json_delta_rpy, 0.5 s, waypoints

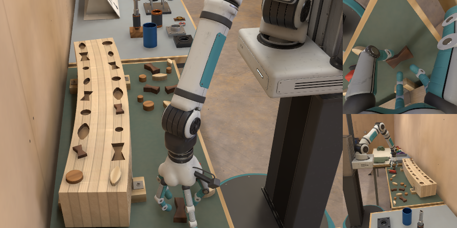R 441 391 45, 0 0 -100, 98 -20 0, 53, tips 0 -35 146, 112 -36 129, 20 28 146, -21 28 147, -112 -37 129. Base. Camera 580 1144 826, -13 -82 -56, -99 15 0

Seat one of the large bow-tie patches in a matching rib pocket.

{"arm": {"position": {"x": 0.9, "y": -0.5, "z": -13.1}, "rotation": {"roll": 0.2, "pitch": 0.1, "yaw": 0.4}, "grip": 0.30, "thumb": {"thumb_x": 0.0, "thumb_y": 4.0, "thumb_z": 0.0}, "index": {"index_x": 0.3, "index_y": 0.0, "index_z": -0.3}, "middle": {"middle_x": -2.0, "middle_y": -3.0, "middle_z": 0.0}, "ring": {"ring_x": 3.0, "ring_y": -4.0, "ring_z": 0.0}, "little": {"little_x": 0.0, "little_y": 0.0, "little_z": -0.1}}}
